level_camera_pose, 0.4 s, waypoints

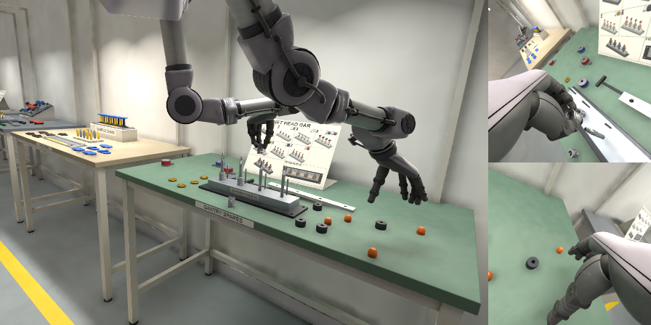R 411 252 733, 0 100 0, 97 0 23, 96, tips 15 -12 123, 26 105 124, 5 106 125, -16 106 122, -40 102 103. L 71 166 1000, 0 100 0, 60 0 -80, 16, tips 15 -31 124, 22 -61 125, 5 -64 125, -12 -43 56, -28 -40 51. Base. Camera 1235, 1 23 97, 100 -5 0
R603563433500600500597500523096t500500500i500500500m500500500r500500500l500500500 L518542500500600500560500420016t500500500i500500500m500500500r500500500l500500500 B500500500

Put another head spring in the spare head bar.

L520545497500600500561500421002t501493499i500503499m500504498r500500501
